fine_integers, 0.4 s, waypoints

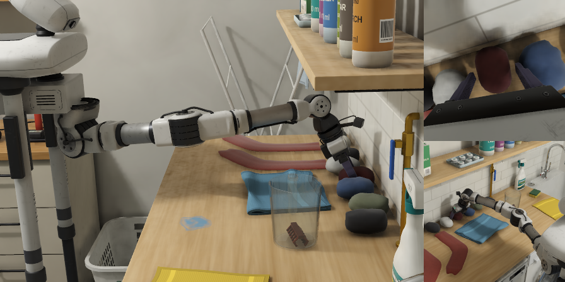R 1028 -55 39, 46 -2 -89, -5 -100 -1, 88. Camera 747 -1779 628, -6 96 -27, 100 6 -4
102806,-5460,3874,30432,-795,7502,8770

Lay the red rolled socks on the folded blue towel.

103734,-5500,1927,30419,-802,7528,5523
